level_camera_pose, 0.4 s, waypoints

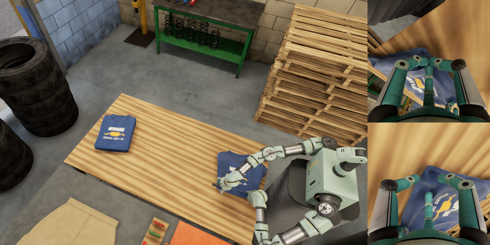R 340 1550 613, -8 97 21, 36 -17 92, 45, tips 0 -30 147, 26 15 147, -26 15 147. L 546 1569 543, 12 94 32, -33 34 -88, 3, tips 0 10 143, 8 -4 142, -8 -4 143. Base. Camera 1604, 3 80 60, 100 -4 0
R585888403492597521536483592045t500500500i500500500m500500500 L636892386512594532467534412003t500500500i500500500m500500500 B500500500

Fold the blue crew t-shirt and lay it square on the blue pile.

R586876404496599513542490590045i501501500 L636892386512594532468535412027t500477484i470517472m531517471
